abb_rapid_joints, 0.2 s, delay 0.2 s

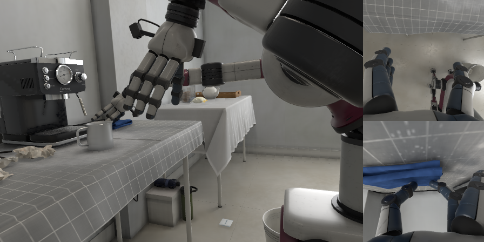R joints 124 5 93 33 -116 -52 -55, 998 -108 783, 67 3 -74, -2 100 2, 24, tips 0 -22 145, 23 101 131, 0 20 147, -23 103 129. L joints 169 95 85 141 102 102 -43, 479 380 910, 34 0 -94, 0 -100 0, 126, tips 0 76 145, 23 -74 147, 0 -74 147, -23 -74 147. Torso joints 14. Camera 245 823 948, 39 -91 -16, -92 -39 -5
T_ROB_R: MoveAbsJ [124.0,4.5,93.4,32.6,-116.0,-51.6,-55.0], vmax, fine, tool0;
T_ROB_R: g_MoveTo 24.3;
T_ROB_R: Set_thumb [0.0,-22.0,144.9];
T_ROB_R: Set_index [23.0,100.5,131.1];
T_ROB_R: Set_middle [0.0,20.1,146.6];
T_ROB_R: Set_ring [-23.0,102.9,128.7];
T_ROB_L: MoveAbsJ [169.1,95.2,85.2,141.0,101.8,101.8,-42.8], vmax, fine, tool0;
T_ROB_L: g_MoveTo 126.1;
T_ROB_L: Set_thumb [0.0,75.7,144.9];
T_ROB_L: Set_index [23.0,-74.1,146.5];
T_ROB_L: Set_middle [0.0,-74.1,146.5];
T_ROB_L: Set_ring [-23.0,-74.1,146.5];
Set_torso [13.6];

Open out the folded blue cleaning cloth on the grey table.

T_ROB_R: MoveAbsJ [122.4,4.2,96.8,32.1,-119.2,-51.8,-55.7], vmax, fine, tool0;
T_ROB_R: g_MoveTo 24.5;
T_ROB_R: Set_thumb [0.0,-21.9,145.0];
T_ROB_R: Set_index [23.0,103.3,128.4];
T_ROB_R: Set_middle [0.0,20.4,146.7];
T_ROB_R: Set_ring [-23.0,103.4,128.7];
T_ROB_L: MoveAbsJ [169.0,95.2,85.1,141.0,101.7,101.7,-42.8], vmax, fine, tool0;
